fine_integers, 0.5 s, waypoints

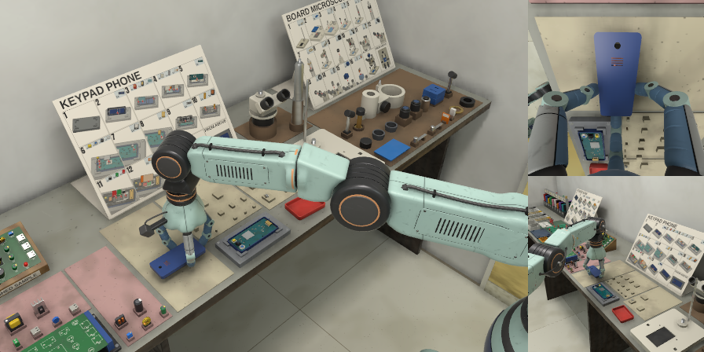R 667 151 30, 0 0 -100, 65 -76 0, 55, tips 0 -34 147, 32 18 146, -30 18 147. Camera 159 778 866, 36 -69 -63, -89 -46 0
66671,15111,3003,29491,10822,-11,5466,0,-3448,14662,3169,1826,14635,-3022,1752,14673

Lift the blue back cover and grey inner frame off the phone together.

66746,15095,1878,29491,10827,2,4014,0,-2821,14506,2354,1217,14401,-2366,1388,14527
